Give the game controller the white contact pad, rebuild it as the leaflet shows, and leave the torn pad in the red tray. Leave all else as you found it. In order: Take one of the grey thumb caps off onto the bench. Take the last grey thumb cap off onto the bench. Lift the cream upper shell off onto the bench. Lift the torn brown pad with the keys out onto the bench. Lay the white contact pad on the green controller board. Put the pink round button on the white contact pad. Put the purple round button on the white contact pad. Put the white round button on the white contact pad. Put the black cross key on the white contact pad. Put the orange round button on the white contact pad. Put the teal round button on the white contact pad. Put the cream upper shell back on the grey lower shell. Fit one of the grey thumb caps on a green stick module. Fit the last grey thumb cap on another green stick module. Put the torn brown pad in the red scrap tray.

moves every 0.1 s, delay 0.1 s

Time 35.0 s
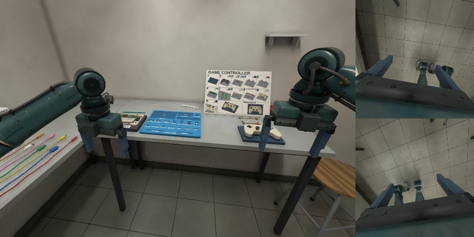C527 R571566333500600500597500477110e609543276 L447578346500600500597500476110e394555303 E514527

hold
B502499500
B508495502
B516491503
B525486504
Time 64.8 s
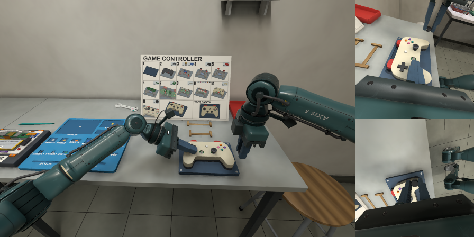C535 R549594334500600500495500400019e608551289 L514600343587548496495501400000e414586292 E500536

R518510492
R514508494
R507505498
R502502500
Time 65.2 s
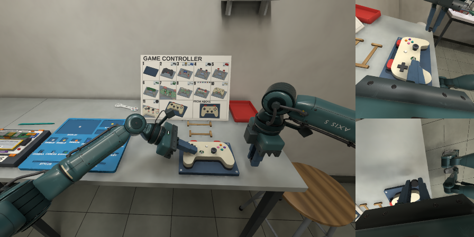C535 R557598330500600500496500400019e614553282 L514600343587549496495501400000e414586292 E500536

hold
hold
R500505500
R500510500
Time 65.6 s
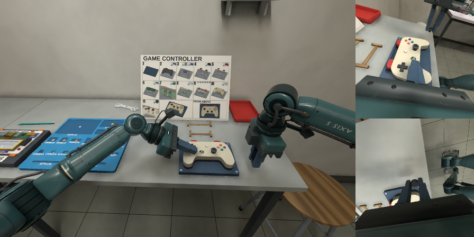C535 R557599330500600500496500400019e614553281 L514600343587548496495501400000e414586292 E500536

R501514501
R500517501
R500518501
R500517501
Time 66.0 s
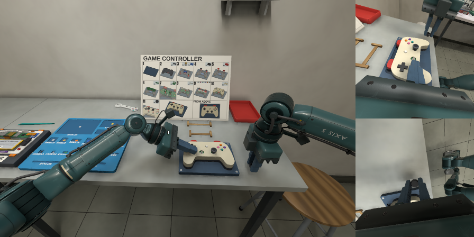C535 R557605330501600500495500400019e614555281 L514600343587548496495501400000e414586292 E500536

R500513501
R500508500
R500505500
R500504500
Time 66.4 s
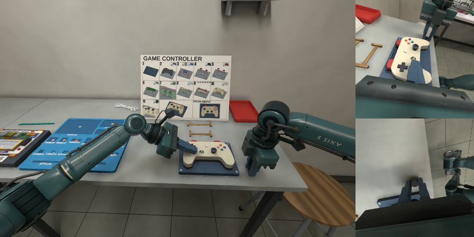C535 R557610330501600500496500400019e614557281 L514600343587549496495501400000e414586292 E500536

R500504500
R500503501
hold
hold
R501502500500500500515
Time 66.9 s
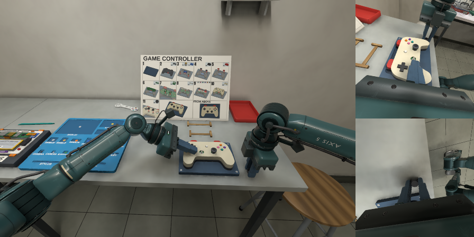C535 R557611330500600500496500400019e614557281 L514600343587549496495501400000e414586292 E500536

R501502500500500500513
hold
R500500501
hold
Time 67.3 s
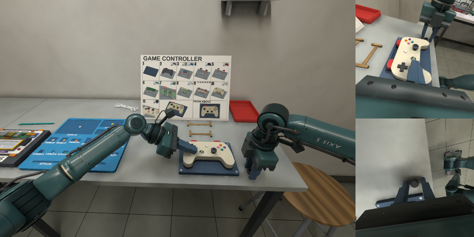C535 R557612330500600500496500400032e614557280 L514600343587548496495501400000e414586292 E500536

hold
hold
R499496500
R499492500
R499488501
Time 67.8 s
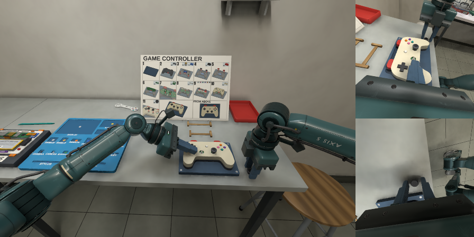C535 R557610330501600500495500400032e614557280 L514600343587548496495501400000e414586292 E500536

R498484501
R492477504
R485473508
R478477512
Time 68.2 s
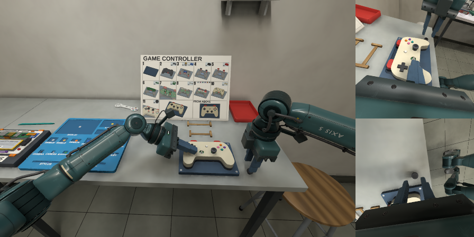C535 R555601331500600500496500400032e613555282 L514600343587549496495501400000e414586292 E500536

R474485514
R470492515
R468496515
R467499514
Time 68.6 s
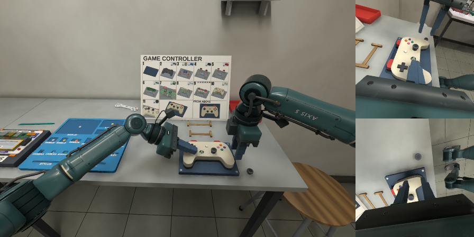C535 R542595337500600499496499400032e604553292 L514600343587549496495501400000e414586292 E500536

R470501514
R477505512
R485508509
R491511505
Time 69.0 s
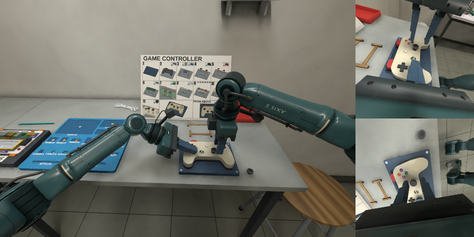C535 R531596342501600499495499400032e592553300 L514600343587548496495501400000e414586292 E500536

R495512503
R498510501
R500508501
R500505501
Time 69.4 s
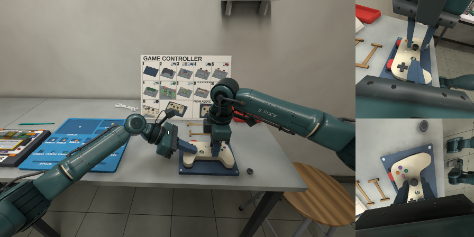C535 R529601343501600500495500400032e590555301 L514600343587548496495501400000e414586292 E500536

hold
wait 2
R500501500500500500492
hold
R501501501500500500492
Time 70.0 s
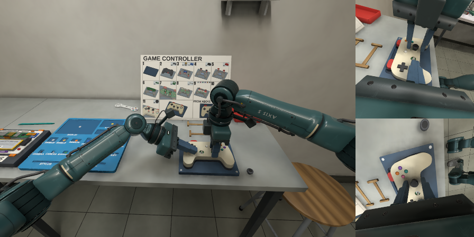C535 R529601343501600500496500400028e590555301 L514600343587548496495501400000e414586292 E500536

R500500501500500500492
R500500500500500500492
hold
hold
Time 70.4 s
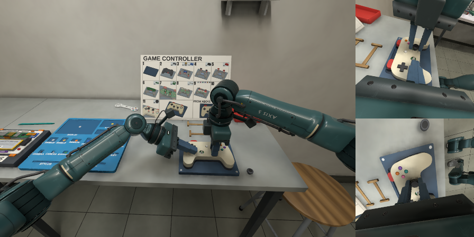C535 R529601343501600500496500400019e590555301 L514600343587548496495501400000e414586292 E500536

R500501501499500500492
hold
R500500500
hold
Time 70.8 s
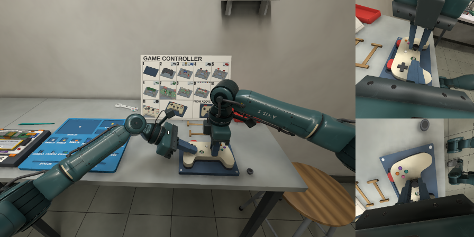C535 R529602343501600499496499400019e590555301 L514600343587548496495501400000e414586292 E500536

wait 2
L499510499
L499511499
L499512499
R500500500
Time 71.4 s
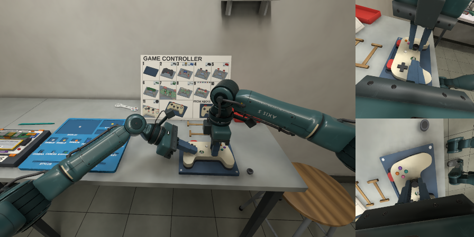C535 R529601343501600500495500400019e590555301 L514600343588548497495501400000e414586292 E500536

R500499501 L499513500
R500498501
R500497501
R499496501
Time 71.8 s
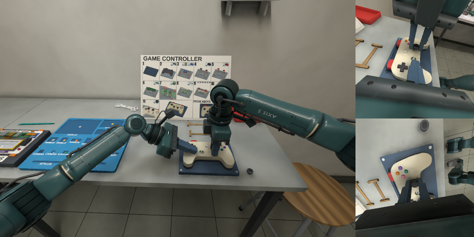C535 R529601343501600499495499400019e590555301 L514600343588548497495501400000e414587292 E500536

R499497501
hold
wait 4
R501502501
hold
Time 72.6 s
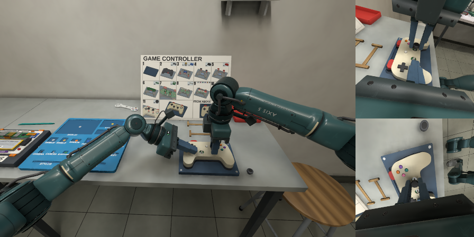C535 R529600344501600499496499400019e590555301 L514600343588547497495502400000e414587292 E500536

hold
hold
R500498501
R500495501
R500492501
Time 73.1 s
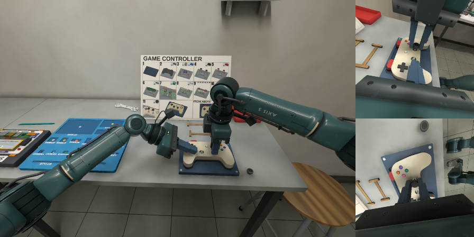C535 R529600344501600499495499400019e590555301 L514600343588547497495502400000e414587292 E500536

R501490500 L499512499
R509491498 L499510499
R518494496 L498507499
R527498492 L498502500
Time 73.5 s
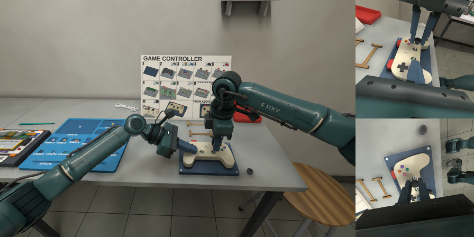C535 R531595343501600499495500400019e591553301 L514600343588548497495501400000e414587292 E500536

R533501489 L499497501
R536503488 L500491501e497492505
R536503488 L500488501
R536502489 L499491507500502500500
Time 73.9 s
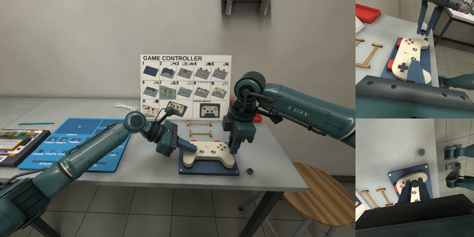C535 R544595338500600500496500400019e602553293 L513598343587550496495500400000e413585293 E500536

R535503489 L501495513500505500500
R532506489 L502499517500506500500
R529509489 L503501519500507500500
R524514489 L503501520500507500500
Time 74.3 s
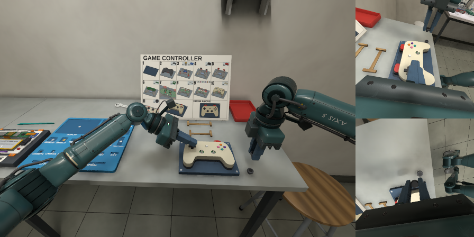C535 R559596333500600499496499400019e613552282 L514595348586550491489500401000e418581297 E500536

R519519490 L502500520500507500500
R511521494 L501501521501506500500
R505520498 L501502519501506500500
R502517500 L501505511
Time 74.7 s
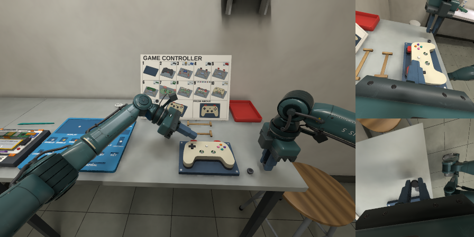C535 R568604329500600499496499400019e619554275 L514595357585550482479501402000e429575303 E500536

R501514500 L502507503
R500509500 L500508500
R500506500 L500507501
R500504500 L500505501
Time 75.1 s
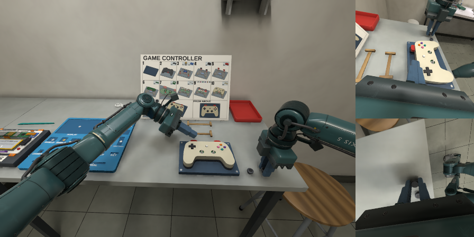C535 R568610329501600499495499400019e619556274 L515598359584550479475501403000e434573304 E500536

R499503500
hold
hold
hold
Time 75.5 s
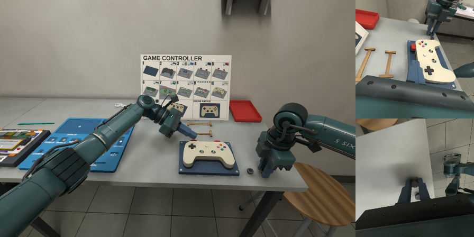C535 R568611329501600499496499400019e619556274 L515599360584550479476501403000e435574304 E500536

hold
hold
R500499499
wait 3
R500500500500500500514
hold
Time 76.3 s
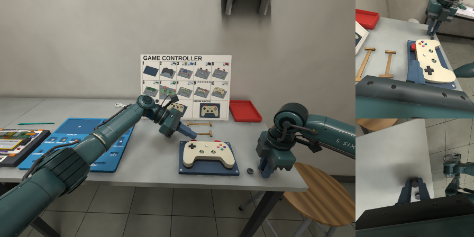C535 R568611329501600499495499400019e619556274 L515599359584550479476501403000e435574304 E500536

hold
hold
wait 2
R500496500
R501491500500500500505 L501502501
